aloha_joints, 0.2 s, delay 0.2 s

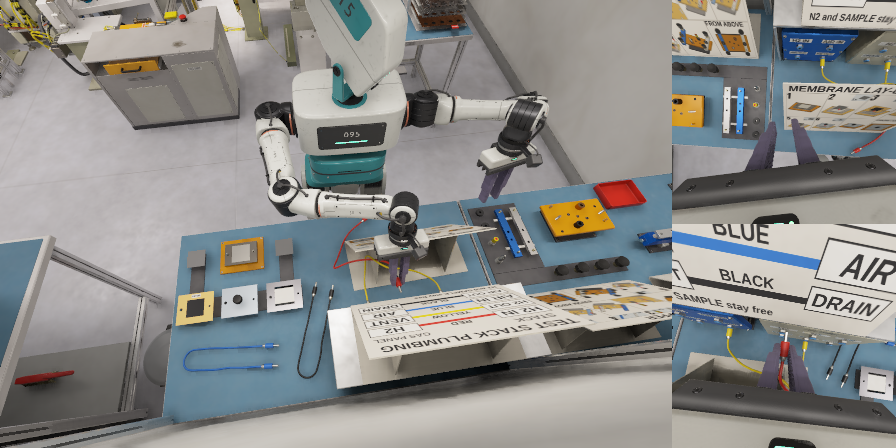R joints 94 -5 -77 67 69 -95 66, 554 89 221, 36 3 -93, 7 -100 0, 14. L joints 106 79 -67 119 103 -116 57, 355 381 309, 20 5 -98, 24 -97 0, 28. Torso joints 363. Base. Camera 795 -100 1060, -46 3 -89, 9 100 -1
[1.856, 1.377, -1.164, 2.081, 1.796, -2.020, 0.987, 0.22, 1.640, -0.095, -1.340, 1.175, 1.199, -1.658, 1.145, 0.11, 0.363, 0.000, 0.000, 0.000]

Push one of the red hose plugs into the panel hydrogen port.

[1.856, 1.377, -1.164, 2.081, 1.796, -2.020, 0.986, 0.22, 1.624, -0.131, -1.330, 1.103, 1.228, -1.669, 1.114, 0.00, 0.363, 0.000, 0.000, 0.000]
